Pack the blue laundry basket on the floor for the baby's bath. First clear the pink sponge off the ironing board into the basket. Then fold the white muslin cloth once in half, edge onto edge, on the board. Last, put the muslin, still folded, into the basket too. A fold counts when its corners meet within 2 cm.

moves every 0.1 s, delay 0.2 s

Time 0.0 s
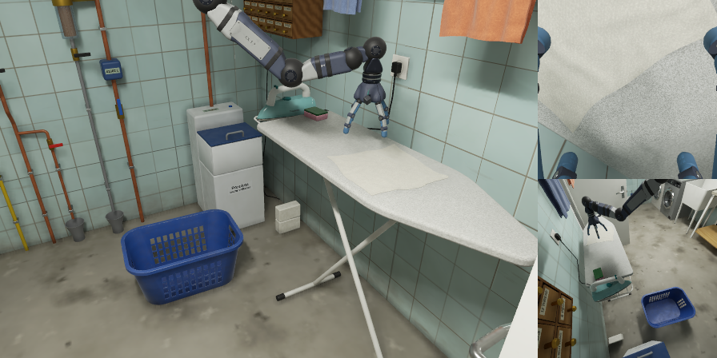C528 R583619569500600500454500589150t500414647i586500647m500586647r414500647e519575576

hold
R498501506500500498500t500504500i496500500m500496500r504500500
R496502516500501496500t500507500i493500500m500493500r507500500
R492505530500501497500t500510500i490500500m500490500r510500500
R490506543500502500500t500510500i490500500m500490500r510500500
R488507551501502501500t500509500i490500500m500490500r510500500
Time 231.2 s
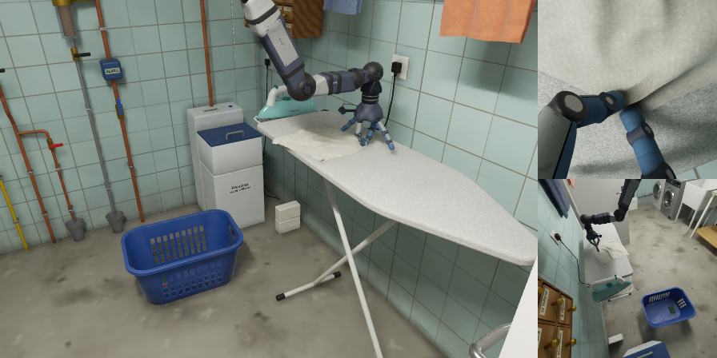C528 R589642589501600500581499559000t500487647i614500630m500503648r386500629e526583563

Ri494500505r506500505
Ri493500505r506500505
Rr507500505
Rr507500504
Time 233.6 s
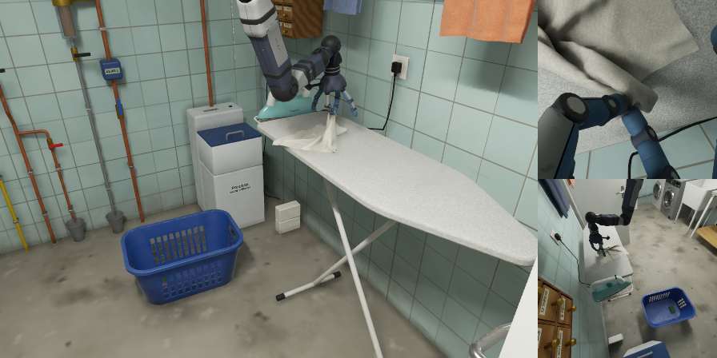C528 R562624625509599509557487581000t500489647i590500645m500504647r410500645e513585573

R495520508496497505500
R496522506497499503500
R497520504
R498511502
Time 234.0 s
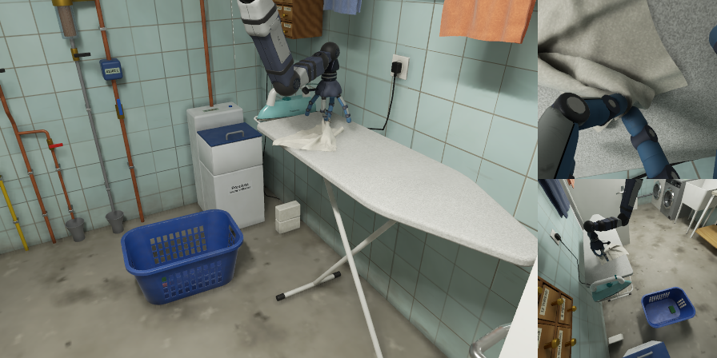C528 R558633630500600501552499586000t500489647i589500645m500504647r410500645e515582579

hold
hold
hold
hold
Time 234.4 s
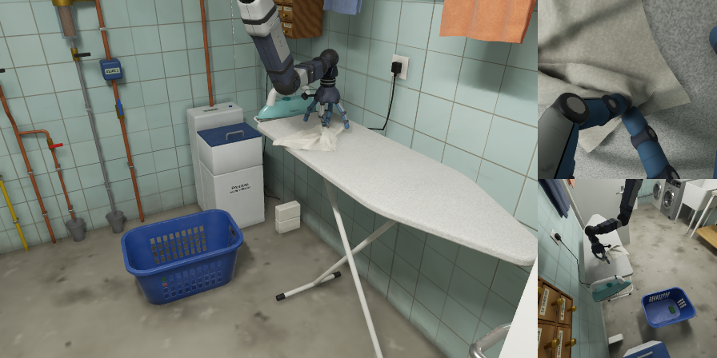C528 R557638631500600500551500586000t500489647i589500645m500504647r410500645e515582579

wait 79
Rm500489493
R500499500t500503498i507500497m500496496r493500497
Rt500495499i517500491m500509498r486500492
R500498500t500489500i515500491m500517499r480500487
Rt500488501i513500491m500519501r484500489
R501498501i510500492m500513502
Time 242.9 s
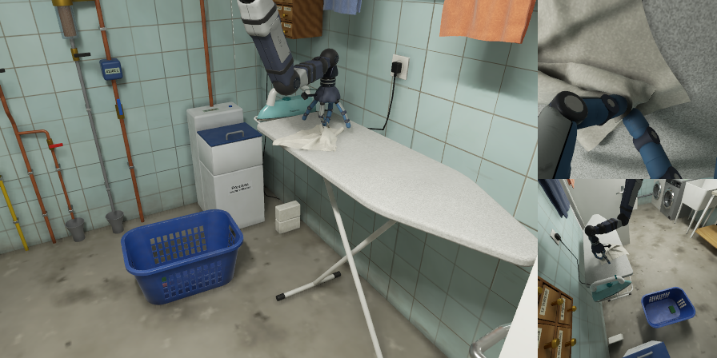C528 R557637631500600500552500586005t500487646i600500640m500507645r402500641e515582579

R500493500i510500493r495500496
R500486500501500499500m500501500r496500497
R499478498505500496500
R499472495508499494500
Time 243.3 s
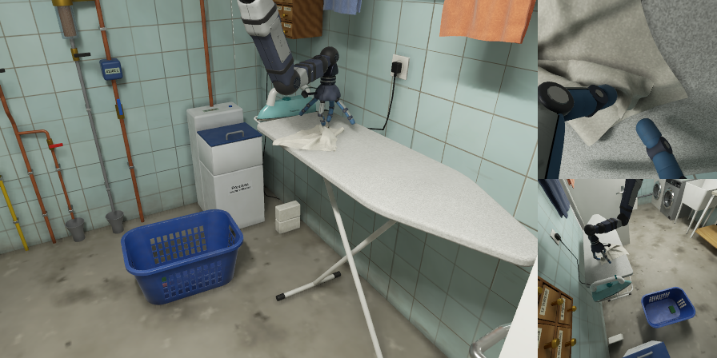C528 R557635631500600500552500586030t500477647i614500630m500523647r388500631e515582579

R496476485507495493500
R496482478506491493500
R494489472504487493500
R494493471502484493500
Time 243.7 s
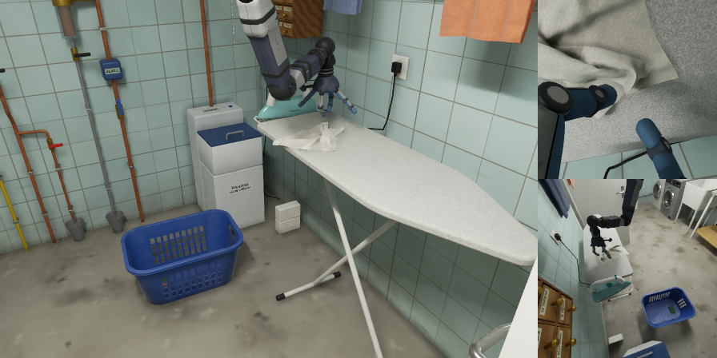C528 R556624626510599512545485588030t500477647i614500630m500523647r386500629e510587571

R494496470500483494500
R494497471499483494500
R495497471498483494500
R494497470498482494500
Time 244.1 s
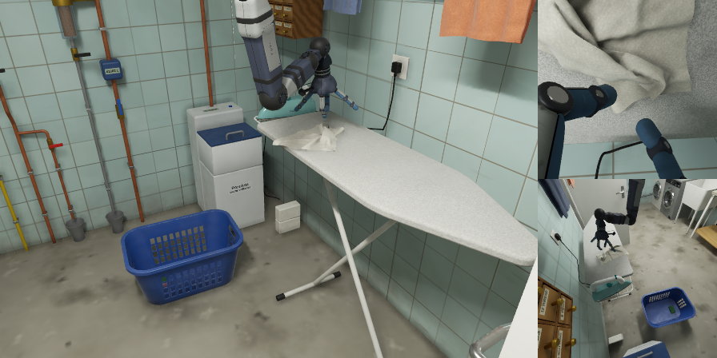C528 R554621614516597517520480596030t500477647i614500630m500523647r386500629e502590560

R494496470497482494500
R494496470496483494500
R495496471495483494500
R495497472495484495500
